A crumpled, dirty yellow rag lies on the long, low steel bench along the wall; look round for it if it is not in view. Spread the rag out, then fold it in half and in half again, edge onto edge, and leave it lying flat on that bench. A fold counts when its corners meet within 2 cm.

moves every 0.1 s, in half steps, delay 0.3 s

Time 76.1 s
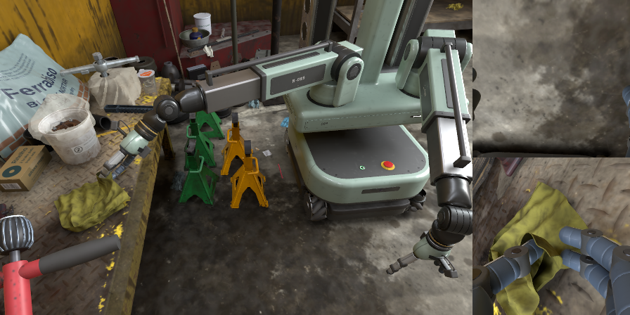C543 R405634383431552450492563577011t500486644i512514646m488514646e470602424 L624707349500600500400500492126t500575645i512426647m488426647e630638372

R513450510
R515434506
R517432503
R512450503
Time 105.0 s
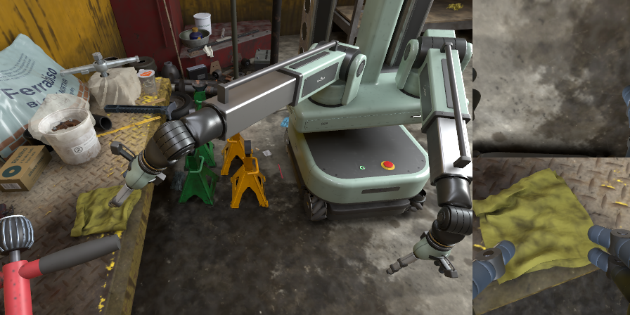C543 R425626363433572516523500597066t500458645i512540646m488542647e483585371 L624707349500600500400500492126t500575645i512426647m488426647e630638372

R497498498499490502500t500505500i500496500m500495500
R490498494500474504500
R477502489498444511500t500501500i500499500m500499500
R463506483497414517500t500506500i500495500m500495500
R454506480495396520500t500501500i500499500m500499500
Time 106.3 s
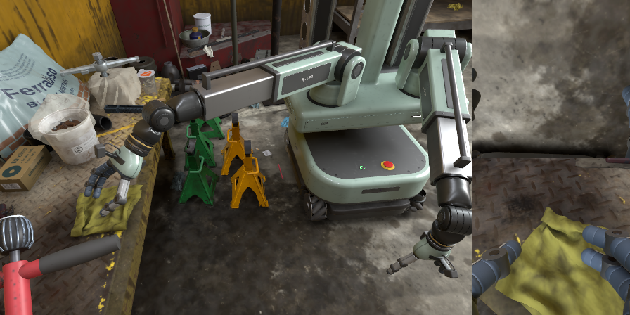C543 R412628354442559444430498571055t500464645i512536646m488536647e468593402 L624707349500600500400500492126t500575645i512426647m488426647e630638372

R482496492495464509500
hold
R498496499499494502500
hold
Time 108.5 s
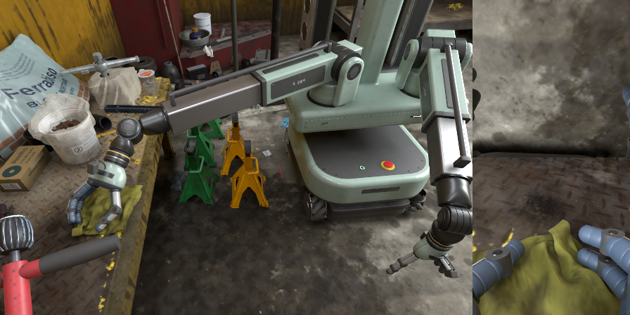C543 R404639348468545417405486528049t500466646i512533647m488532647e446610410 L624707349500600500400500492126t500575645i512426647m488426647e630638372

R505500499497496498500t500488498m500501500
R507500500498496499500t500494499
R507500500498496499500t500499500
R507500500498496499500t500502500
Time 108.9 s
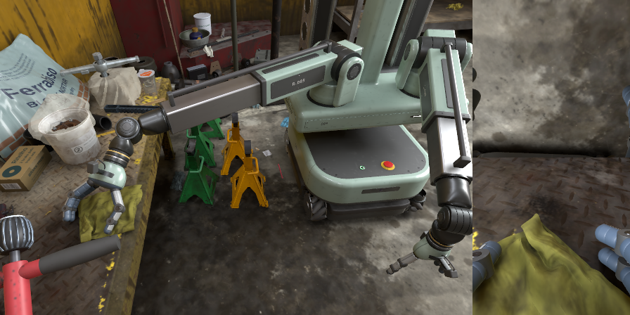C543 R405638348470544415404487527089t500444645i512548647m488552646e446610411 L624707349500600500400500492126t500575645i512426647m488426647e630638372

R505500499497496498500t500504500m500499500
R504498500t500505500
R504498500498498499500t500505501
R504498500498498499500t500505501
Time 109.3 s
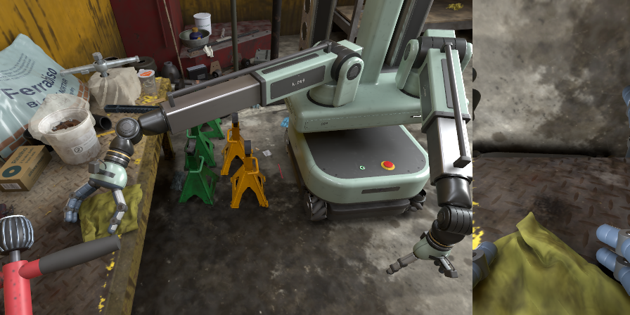C543 R406639348473544414404489525090t500442644i512548647m488550646e445610411 L624707349500600500400500492126t500575645i512426647m488426647e630638372

R504498500t500504501
R503496499498498499500t500504501
R503496499
hold
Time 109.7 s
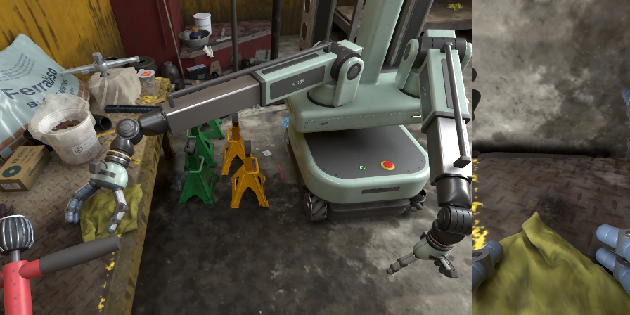C543 R407639348474543413403490524084t500448645i512548647m488549646e445611412 L624707349500600500400500492126t500575645i512426647m488426647e630638372

hold
Rt500499500
Rt500502500i500497500m500496501
R502486501t500504499i500495500m500494500
R502470504
R510450511515506495500t500503500
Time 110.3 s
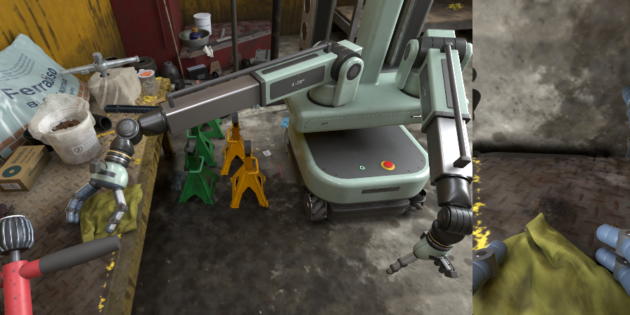C543 R407639348475542413403491523081t500451646i512548647m488549646e445611412 L624707349500600500400500492126t500575645i512426647m488426647e630638372

R518436520533514487500t500502500
R529436533547520483500t500502500i500497500m500496500
R535448544550522483500t500501500i500499500m500499500
R529468538538516487500
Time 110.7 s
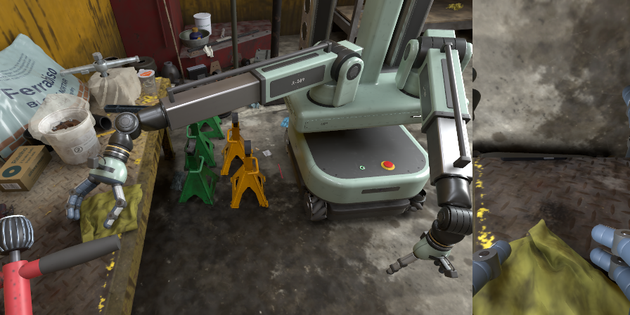C543 R408634349475546415403491524072t500455645i512544647m488544646e445607412 L624707349500600500400500492126t500575645i512426647m488426647e630638372

R516482523521510492500
hold
hold
hold
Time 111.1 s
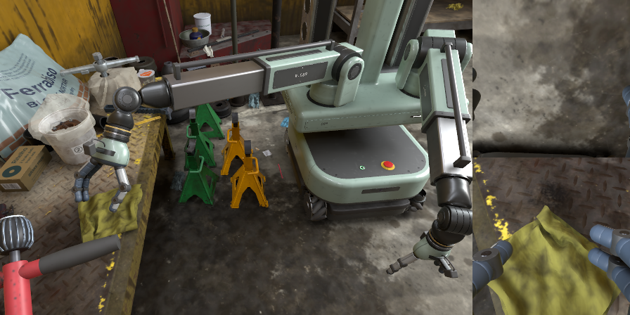C543 R413627356472568432406493532069t500456645i512542647m488542646e452589409 L624707349500600500400500492126t500575645i512426647m488426647e630638372

hold
hold
R503528499501498503500
R503556499501496505500
R503564499
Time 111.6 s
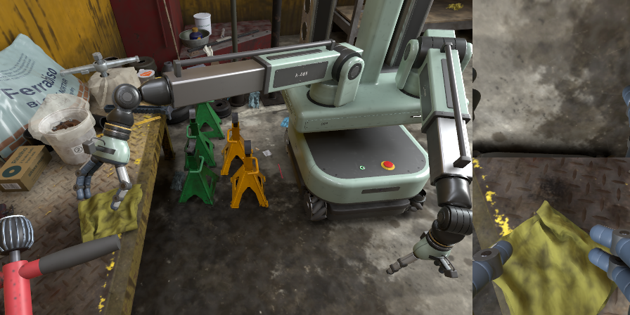C543 R413627356472569434406494533069t500456645i512542647m488542646e452587408 L624707349500600500400500492126t500575645i512426647m488426647e630638372

R502552501
R502532501
R500520500
hold
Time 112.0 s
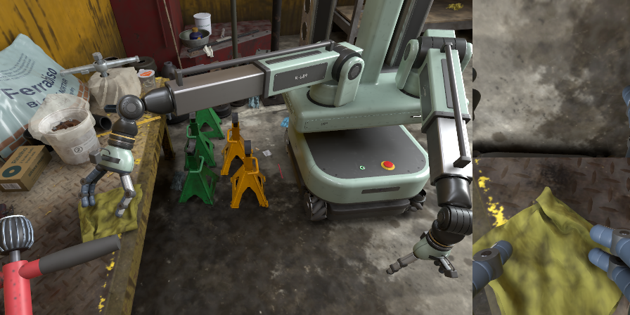C543 R413635356471569434406491532069t500456645i512542647m488542646e453593408 L624707349500600500400500492126t500575645i512426647m488426647e630638372

R500502500
hold
hold
R501498498500514500500
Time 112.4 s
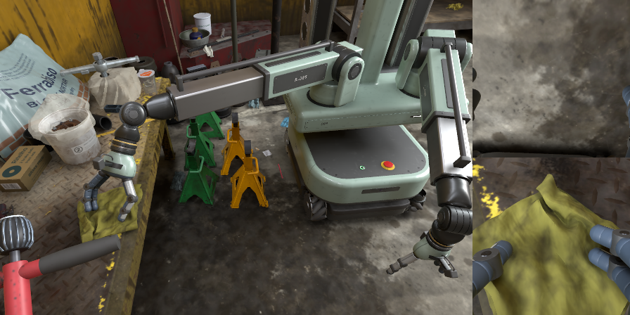C543 R413639356471569434406491532069t500456645i512542647m488542646e453597408 L624707349500600500400500492126t500575645i512426647m488426647e630638372

R500498496500528500500
R500498493500538500500m500501501
R500498493500542500500
R501498491500542500500
R500500493500544500500
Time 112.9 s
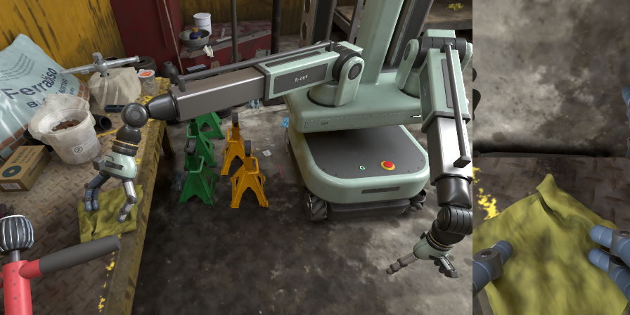C543 R413639356467569436408491538070t500456645i512542647m488543646e455597407 L624707349500600500400500492126t500575645i512426647m488426647e630638372

R501500491500544500500
R500500493499544502500
R502500492499544502500m500499500
R502500492499544502500m500499499
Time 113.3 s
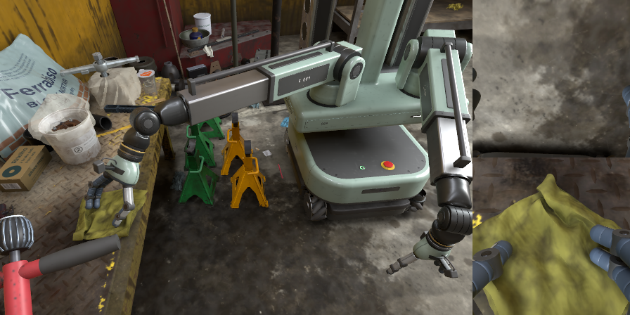C543 R412639355453569445419491559070t500456645i512542647m488544647e462597402 L624707349500600500400500492126t500575645i512426647m488426647e630638372

R503500490499544502500
R503500490498544503500m500499499
R502498492497544505500m500499500
R502498492499544506500
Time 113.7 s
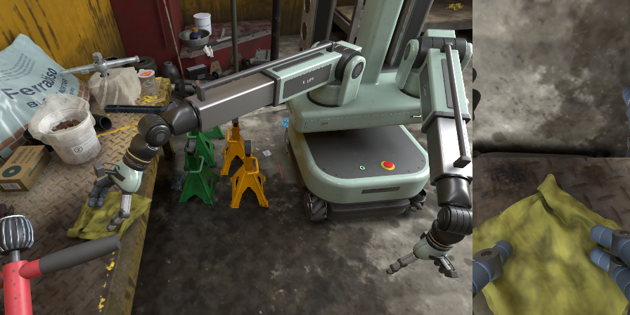C543 R412639354440569459437491577070t500456645i512542647m488544647e469597394 L624707349500600500400500492126t500575645i512426647m488426647e630638372

R502498492499544506500
R503500490498544508500
R503500490499544509500
R505500491498544511500
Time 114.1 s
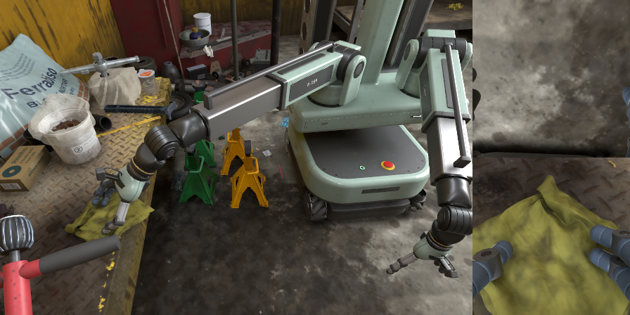C543 R412639353430567474458491590070t500456645i512542647m488543646e474598385 L624707349500600500400500492126t500575645i512426647m488426647e630638372

R506500490500544512500
R505498491500542512500
R504498493501530510500
hold
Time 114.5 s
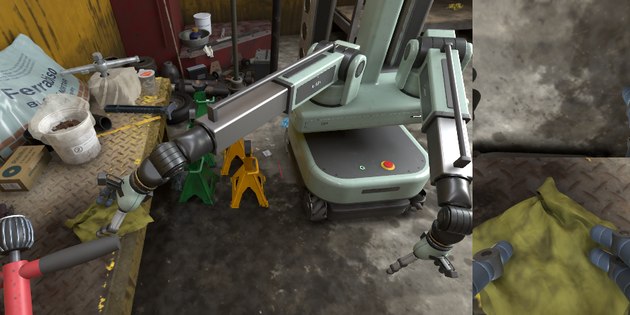C543 R412639352423563492482491598069t500456645i512542647m488543646e477600375 L624707349500600500400500492126t500575645i512426647m488426647e630638372

hold
hold
hold
R498478499t500505500i500495500m500495500
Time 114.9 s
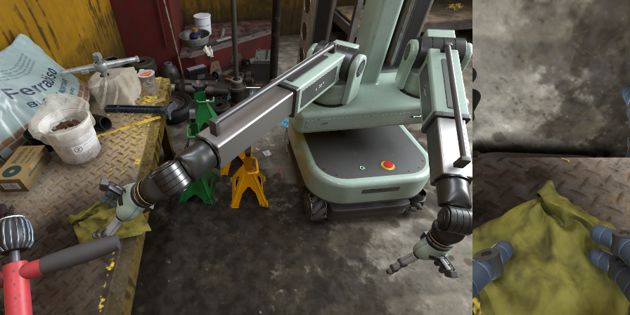C543 R413639351419559507501490599069t500456645i512542647m488543646e479603366 L624707349500600500400500492126t500575645i512426647m488426647e630638372

R496460500500494500500
R483448502501464498500t500505500i500495500m500495500
R468450502501432498500t500505500i500495500m500495500
R452458500503412499500t500505500i500495500m500495500
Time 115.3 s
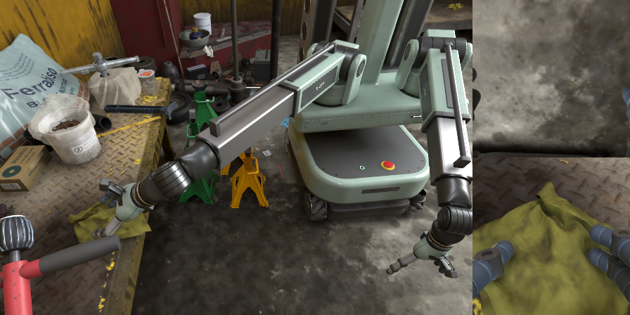C543 R413637351419559507502490599066t500458645i512541647m488541646e479602365 L624707349500600500400500492126t500575645i512426647m488426647e630638372

R440468495501410503500t500505500
R436476495500420504500t500516497i500488498m500488498
R439482494498434503500t500505499i500496499m500496499
R456488495498456503500t500498500i500501500m500501500
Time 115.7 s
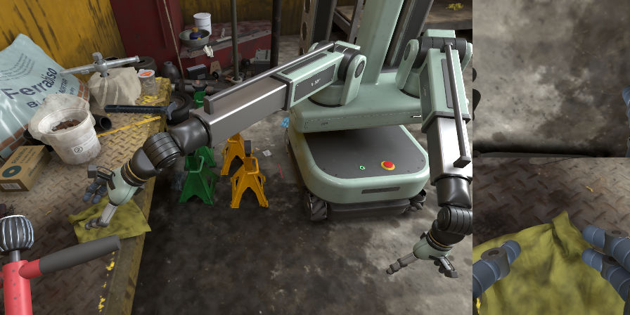C543 R407631350423560480466489593054t500464645i512535647m488535646e474596377 L624707349500600500400500492126t500575645i512426647m488426647e630638372

Rm500505501
hold
hold
hold
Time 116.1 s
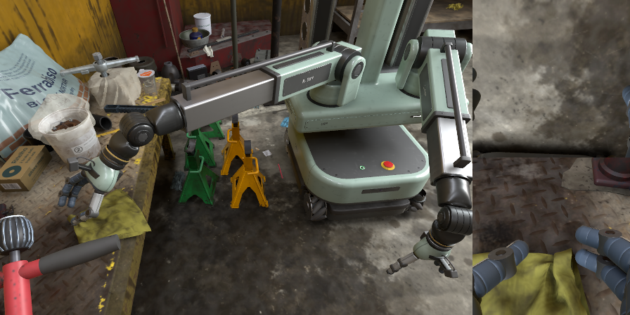C543 R398628349434559454436488576044t500469645i512531646m488531646e460594391 L624707349500600500400500492126t500575645i512426647m488426647e630638372

hold
R502518501500506500500t500502500i500498500m500498500
R504536500500510500500t500509499i500493499m500493499
R504544500500510500500t500503500i500497500m500497500
R504538500t500511498i500491499m500491499
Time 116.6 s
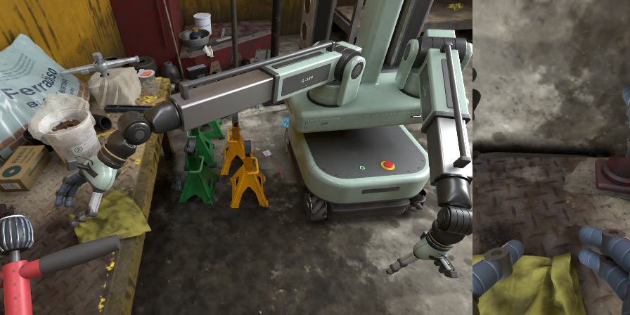C543 R398628349434559452435488575050t500466645i512533646m488533646e459594392 L624707349500600500400500492126t500575645i512426647m488426647e630638372

R503532499t500497501i500502501m500501501
R505524496
R505516496
R504510498i500502500
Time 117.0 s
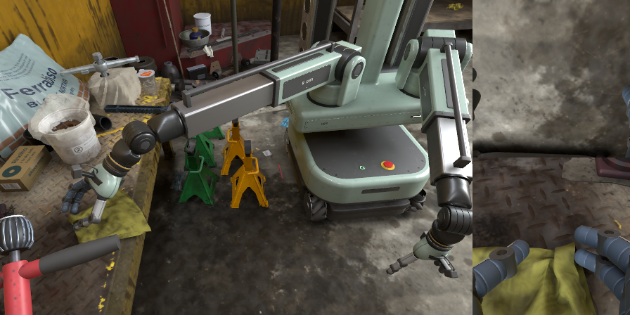C543 R398635349432559456439488578039t500472645i512528646m488528646e460599391 L624707349500600500400500492126t500575645i512426647m488426647e630638372

hold
hold
R499500502t500494500i500505500m500506500
R497500505498500499500t500482500i500515500m500518500
